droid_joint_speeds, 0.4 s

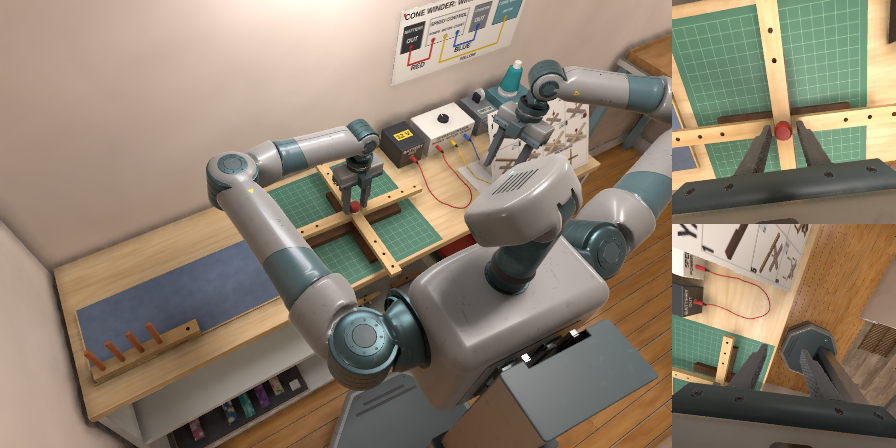R joints 135 73 -122 131 -67 86 -50, 407 -351 249, -3 14 -99, -97 -25 0, 60. L joints 92 15 -99 100 91 -81 89, 557 -12 98, 0 0 -100, 7 -100 0, 46. Torso joints 730. Base. Camera -155 410 1101, 54 -27 -80, -42 -90 3

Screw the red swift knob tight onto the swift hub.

[0.00, 0.00, 0.00, 0.00, 0.00, 0.00, 0.00, 0.53, 0.00, 0.01, 0.00, 0.01, -0.01, 0.00, 0.00, 0.64, 0.000, 0.000, 0.000, 0.000]
